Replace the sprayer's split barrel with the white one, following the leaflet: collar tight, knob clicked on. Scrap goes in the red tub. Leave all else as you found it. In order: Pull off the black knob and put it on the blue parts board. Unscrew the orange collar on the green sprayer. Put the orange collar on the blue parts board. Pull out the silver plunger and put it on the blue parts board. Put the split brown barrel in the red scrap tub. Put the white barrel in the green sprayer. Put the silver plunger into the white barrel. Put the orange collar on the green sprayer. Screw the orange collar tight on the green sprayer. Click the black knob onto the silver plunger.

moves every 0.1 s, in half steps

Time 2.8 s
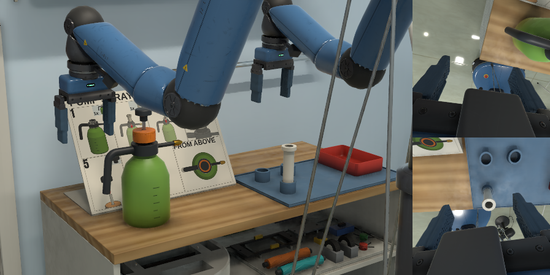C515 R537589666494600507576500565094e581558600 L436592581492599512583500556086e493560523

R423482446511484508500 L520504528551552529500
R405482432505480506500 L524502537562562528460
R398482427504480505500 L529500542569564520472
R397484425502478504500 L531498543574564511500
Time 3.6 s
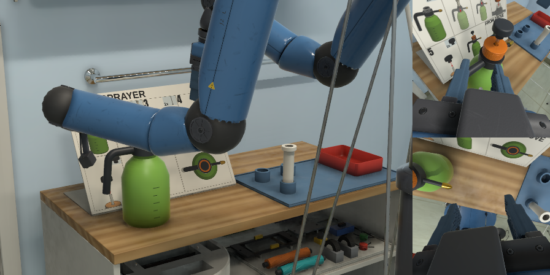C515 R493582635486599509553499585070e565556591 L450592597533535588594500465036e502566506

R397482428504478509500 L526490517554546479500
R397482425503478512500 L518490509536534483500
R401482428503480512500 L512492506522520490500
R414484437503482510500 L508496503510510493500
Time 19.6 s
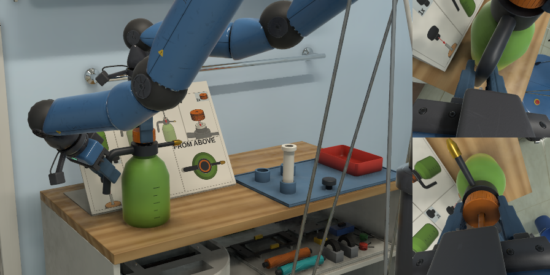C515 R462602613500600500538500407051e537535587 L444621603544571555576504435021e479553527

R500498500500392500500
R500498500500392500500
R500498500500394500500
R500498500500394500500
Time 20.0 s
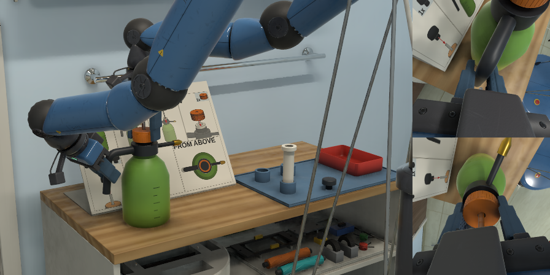C515 R462601613500600500593500464051e537535587 L444621603544571555576504435021e479553527

R502498499500392500500
R502498499500392500500
R500498500500394500500
R500498500500394500500
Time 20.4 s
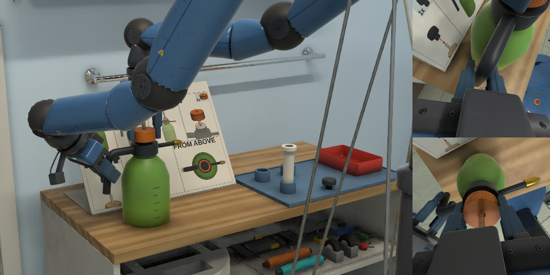C515 R462601613500600500590500543051e537535587 L444621603544571555576504435021e479553527

R500498500500392500500
R500498500500392500500
R500498500500394500500
R500498500500394500500
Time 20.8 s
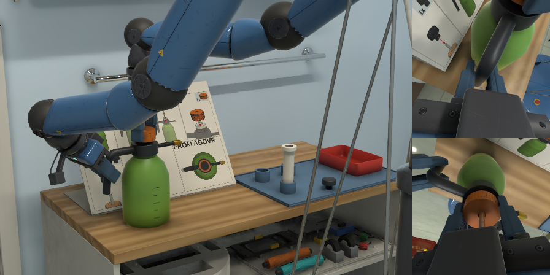C515 R462601613500600500539500592051e537535587 L444621603544571555576504435021e479553527

R500498500500392500500
R500498500500392500500
R500498500500392500500
R500498500500392500500
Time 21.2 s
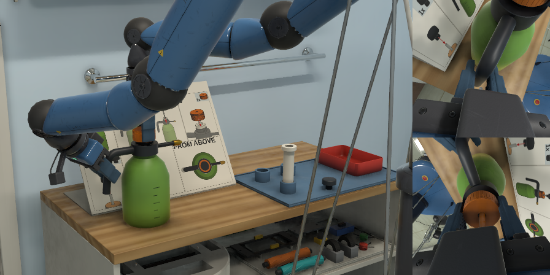C515 R462601613500600500451500587051e537535587 L444621603544571555576504435021e479553527

R500498500500394500500
R500496500500394500500
R502496499500392500500
R500496500501392502500
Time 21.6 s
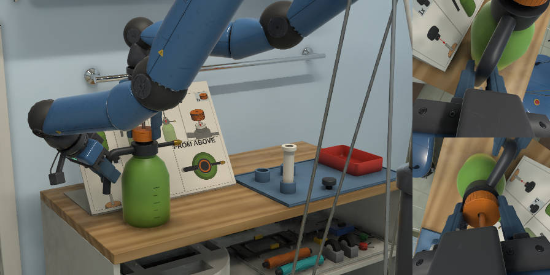C515 R462601613500600500403500523051e537535587 L444621603544571555576504435021e479553527

R500496500500394500500
R500496500500392500500
R502496499500392500500
R502496499500394500500
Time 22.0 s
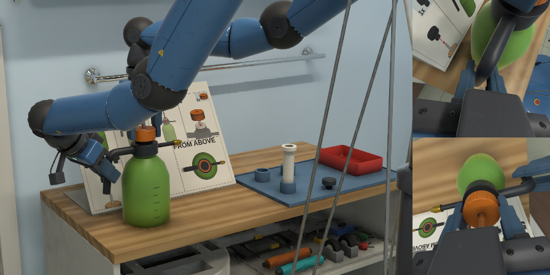C515 R462601613500600500416500445051e537535587 L444621604544571555576504435021e479553527

R502498499498418501500
R500498500498460501500
hold
hold
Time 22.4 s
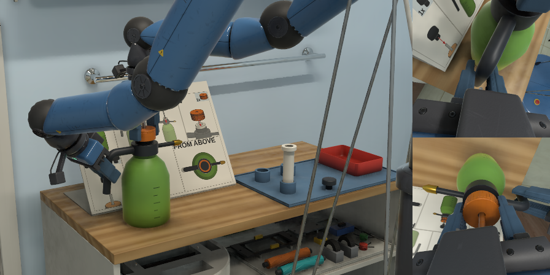C515 R462601613500600500443500418051e537535587 L444621604544571555576504435021e479553527

R502498499500500500514
R502498499500500500509
hold
hold
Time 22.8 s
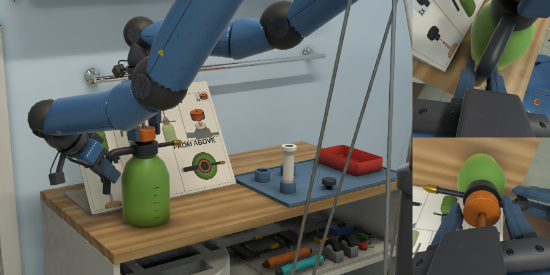C515 R462600613500600500443500418060e537535587 L444621603544571555576504435021e479553527

R500498500500508500500
R499500498500546500500
R499500498500586500500
R500500500500604500500
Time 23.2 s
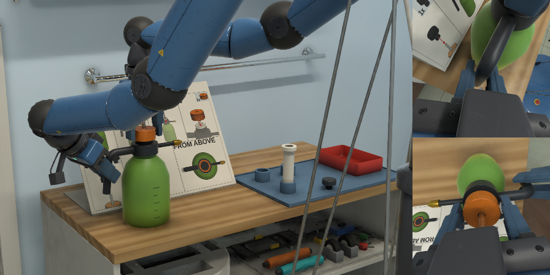C515 R462600613500600500413500450060e537535587 L444621603544571555576504435021e479553527

R500500500500606500500
R500500500500606500500
R500500500500606500500
R500498500500608500500
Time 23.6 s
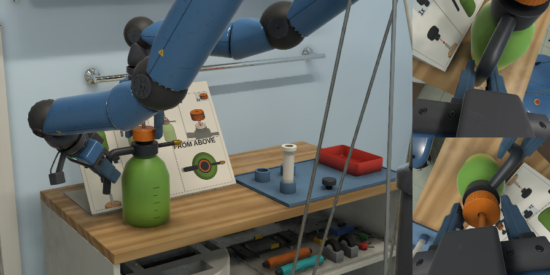C515 R462601613500600500404500529060e537535587 L444621603544571555576504435021e479553527

R500498500500608500500
R500500500500608500500
R500500500500606500500
R502500499500606500500
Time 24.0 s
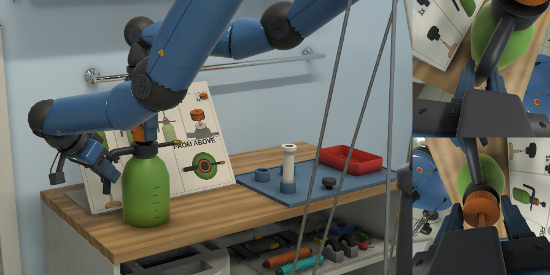C515 R462600613499600500456500590060e537535587 L444621603544571555576504435021e479553527

R502498499500606500500
R500498500500608500500
R499500498500608500500
R499500498500606500500
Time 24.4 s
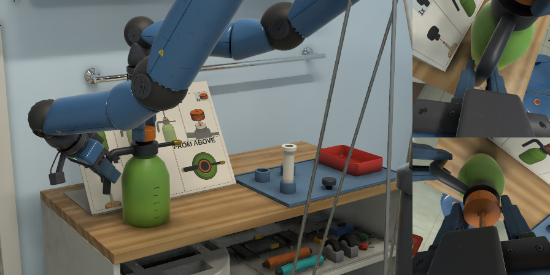C515 R462600613500600500536500593060e538536587 L444621603544571555576504435021e479553527

R500500500500606500500
R500498500500608500500
R500500500500608500500
R500500500500606500500
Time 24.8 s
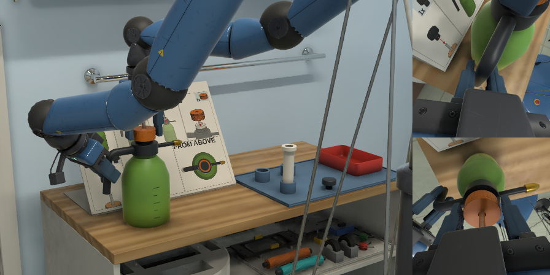C515 R462601613500600501593500538060e537535587 L444621603544571555576504435021e479553527

R500500500500606500500
R502498499500608500500
R502498499500608500500
R500500500500608500500
